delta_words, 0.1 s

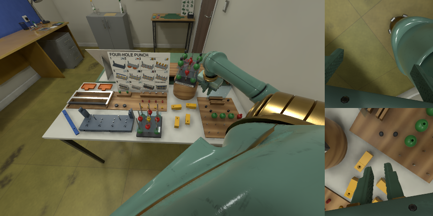R 250 431 468, 20 96 20, 69 1 -72, 19. L -293 668 -246, 0 100 0, 79 0 62, 110. Base. Head -38 51. Camera 1418, 0 78 63, 100 0 0

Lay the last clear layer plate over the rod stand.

R right 29 down 4 away 19 tipnear 2 cw 9 tipleft 2 L right 0 B500500500 E501500
